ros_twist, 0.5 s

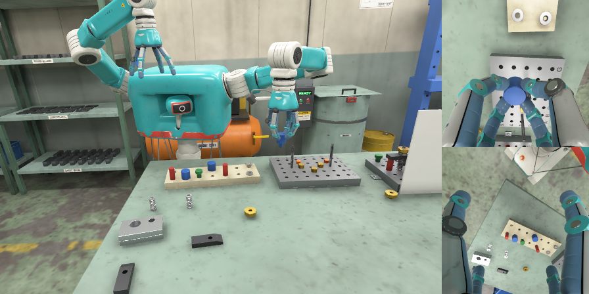R 353 39 322, 0 0 -100, 0 100 0, 126, tips 0 -73 123, 72 0 123, 0 72 123, -72 0 123. L 420 453 148, 0 0 -100, -49 -87 0, 21, tips 0 18 123, 19 0 124, 0 -17 123, -16 0 122. Base. Camera 1156 452 395, -91 -22 -36, -22 97 -4

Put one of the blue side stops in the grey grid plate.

right_twist: {linear: {x: 0.000, y: 0.000, z: 0.000}, angular: {x: 0.00, y: 0.00, z: 0.00}}
right_gripper: {position: 0.126}
right_thumb: {thumb_x: 0.000, thumb_y: 0.000, thumb_z: 0.000}
right_index: {index_x: 0.000, index_y: 0.000, index_z: 0.000}
right_middle: {middle_x: 0.000, middle_y: 0.000, middle_z: 0.000}
right_ring: {ring_x: 0.000, ring_y: 0.000, ring_z: 0.000}
left_twist: {linear: {x: -0.044, y: 0.207, z: 0.012}, angular: {x: 0.00, y: 0.00, z: -0.05}}
left_gripper: {position: 0.006}
left_thumb: {thumb_x: 0.000, thumb_y: 0.000, thumb_z: 0.000}
left_index: {index_x: 0.000, index_y: 0.000, index_z: 0.000}
left_middle: {middle_x: 0.000, middle_y: 0.000, middle_z: 0.000}
left_ring: {ring_x: 0.000, ring_y: 0.000, ring_z: 0.000}
cmd_vel: {linear: {x: 0.000, y: 0.000}, angular: {z: 0.000}}
